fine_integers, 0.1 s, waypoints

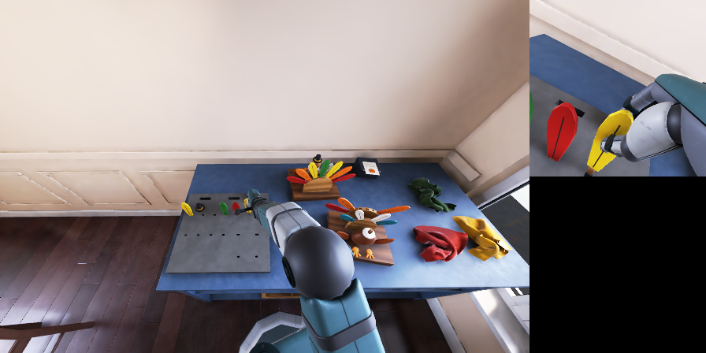R 41 681 132, -26 21 -94, 37 92 10, 1, tips 15 40 125, 21 57 125, 4 56 126. Base. Head 70 50. Camera -34 246 855, 22 60 -77, 94 -34 0
4104,68100,13215,-5080,-27826,-2336,140,1525,4006,12478,2129,5718,12545,387,5575,12569,0,0,0,12215,8737

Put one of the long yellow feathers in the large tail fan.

9907,65495,18936,-5042,-27916,-2256,0,1603,5214,12015,2029,4918,12245,387,4975,12369,-2,0,3,12181,8744
